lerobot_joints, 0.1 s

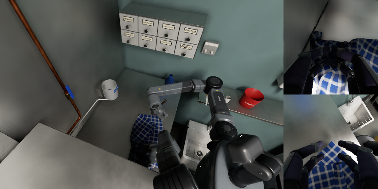R joints 87 83 -90 115 -101 104 60, 439 -405 70, -16 -29 -94, -87 49 0, 42, tips 22 -30 176, 22 31 176, -22 31 176, -22 -31 176. L joints 144 -9 -128 119 -88 55 41, 462 -46 71, 61 16 -78, 25 -97 0, 3, tips 22 11 176, 22 -11 176, -22 -11 176, -22 11 176. Torso joints 647. Camera 364 235 1078, 22 -60 -77, -93 -36 1
{"right_j1.pos": 87.0, "right_j2.pos": 83.4, "right_j3.pos": -90.4, "right_j4.pos": 115.3, "right_j5.pos": -101.4, "right_j6.pos": 104.3, "right_j7.pos": 60.3, "right_grip.pos": 28, "right_thumb_x.pos": 22.2, "right_thumb_y.pos": -30.3, "right_thumb_z.pos": 176.1, "right_index_x.pos": 22.1, "right_index_y.pos": 31.1, "right_index_z.pos": 175.6, "right_middle_x.pos": -22.1, "right_middle_y.pos": 30.8, "right_middle_z.pos": 175.8, "right_ring_x.pos": -22.1, "right_ring_y.pos": -31.1, "right_ring_z.pos": 175.7, "left_j1.pos": 144.5, "left_j2.pos": -8.5, "left_j3.pos": -127.8, "left_j4.pos": 118.9, "left_j5.pos": -87.9, "left_j6.pos": 55.1, "left_j7.pos": 40.8, "left_grip.pos": 2, "left_thumb_x.pos": 22.1, "left_thumb_y.pos": 11.3, "left_thumb_z.pos": 176.3, "left_index_x.pos": 22.1, "left_index_y.pos": -10.9, "left_index_z.pos": 175.5, "left_middle_x.pos": -22.1, "left_middle_y.pos": -11.0, "left_middle_z.pos": 175.7, "left_ring_x.pos": -22.1, "left_ring_y.pos": 11.4, "left_ring_z.pos": 175.7, "t1.pos": 647.3}

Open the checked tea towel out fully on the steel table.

{"right_j1.pos": 86.9, "right_j2.pos": 83.6, "right_j3.pos": -90.5, "right_j4.pos": 115.2, "right_j5.pos": -101.3, "right_j6.pos": 104.6, "right_j7.pos": 61.4, "right_grip.pos": 28, "right_thumb_x.pos": 22.2, "right_thumb_y.pos": -31.1, "right_thumb_z.pos": 176.5, "right_index_x.pos": 22.1, "right_index_y.pos": 31.8, "right_index_z.pos": 175.7, "right_middle_x.pos": -22.1, "right_middle_y.pos": 31.1, "right_middle_z.pos": 175.7, "right_ring_x.pos": -22.1, "right_ring_y.pos": -30.8, "right_ring_z.pos": 175.7, "left_j1.pos": 143.8, "left_j2.pos": -8.4, "left_j3.pos": -127.5, "left_j4.pos": 118.7, "left_j5.pos": -88.6, "left_j6.pos": 56.1, "left_j7.pos": 41.5, "left_grip.pos": 2, "left_thumb_x.pos": 22.1, "left_thumb_y.pos": 11.3, "left_thumb_z.pos": 176.3, "left_index_x.pos": 22.1, "left_index_y.pos": -11.3, "left_index_z.pos": 175.7, "left_middle_x.pos": -22.1, "left_middle_y.pos": -11.4, "left_middle_z.pos": 175.9, "left_ring_x.pos": -22.1, "left_ring_y.pos": 11.8, "left_ring_z.pos": 175.8, "t1.pos": 647.0}
